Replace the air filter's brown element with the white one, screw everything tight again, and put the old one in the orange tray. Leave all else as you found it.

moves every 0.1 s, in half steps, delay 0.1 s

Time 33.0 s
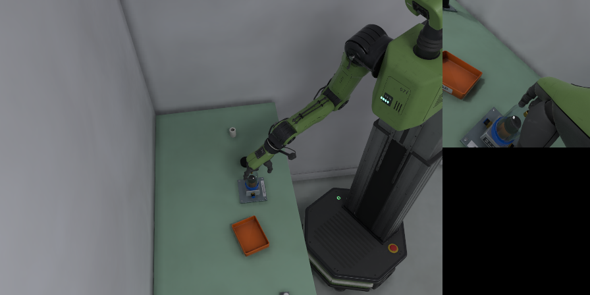C554 R513839462500600500405500468053t515501625i515596625m506544574r490540566e590799521

R471502500501506502500i501492501
R457506518500514500500i500498500
R468504519500512500500i499502500
Ri499503500
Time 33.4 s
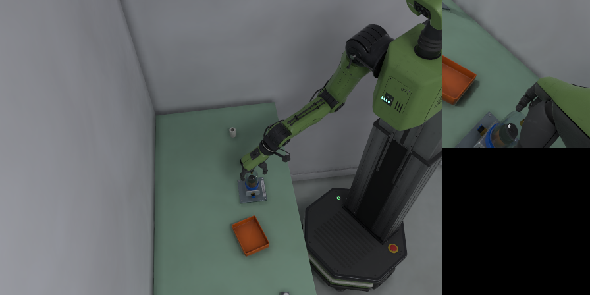C554 R507840463500600500403500474050t515501625i516589626m506544574r490540566e584798520

hold
hold
R517496522500502500500
R532496539500504500500
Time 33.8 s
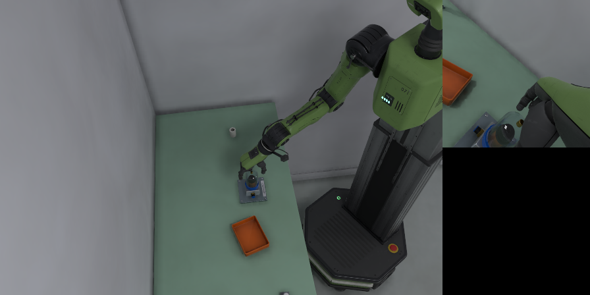C554 R508839465500600500403500475051t515501625i515591626m506544574r490540566e585798522

R532496518500498500500
R522496483500490500500
R519498466500488500500i500497500
R521498465500486500500i502493501
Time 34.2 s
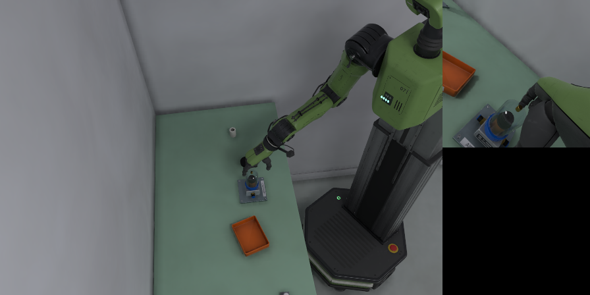C554 R512839465500600500404500471055t515501624i513600624m506544574r490540566e589798524

R533498476500488500500i502489502
R542498493500490500500i502488502
R544498510500492500500i500486502
R540500524i499485501
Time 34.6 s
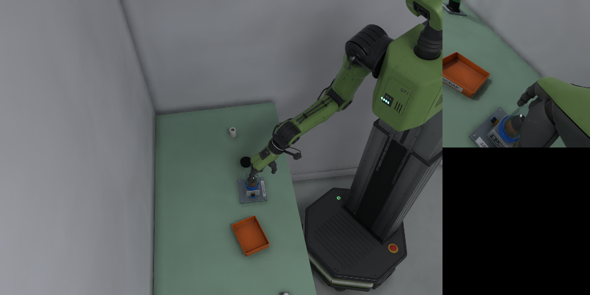C554 R519838462500600500407500464054t515501625i519597625m506544574r490540566e595798523

R527500536500504500500i496486501
R510502543500510500500i496491500
R490502540500512500500i496498500
R478500531500514500500i498504500
